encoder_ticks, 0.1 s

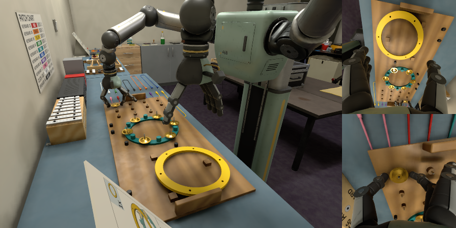R joints 107 32 -127 77 -67 21 -38, 617 -288 848, -3 1 -100, -99 14 3, 47, tips 0 -34 145, 23 99 133, 0 31 147, -23 103 129. L joints 136 43 -128 107 -76 29 -34, 510 280 1013, 0 0 -100, 100 0 0, 126, tips 0 76 145, 23 -74 147, 0 -74 147, -23 -74 147. Torso joints 662. Base. Camera 769 685 1239, -39 -81 -43, -90 44 0
3270,2415,603,2925,1288,2292,1618,47,0,-34,145,23,99,133,0,31,147,-23,103,129,3592,2535,588,3265,1178,2378,1666,126,0,76,145,23,-74,147,0,-74,147,-23,-74,147,662,0,0,2048

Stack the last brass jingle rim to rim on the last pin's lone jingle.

3269,2414,603,2923,1287,2294,1617,38,0,-29,145,23,103,129,0,26,147,-23,103,129,3592,2535,588,3265,1178,2378,1666,126,0,76,145,23,-74,147,0,-74,147,-23,-74,147,662,0,0,2048
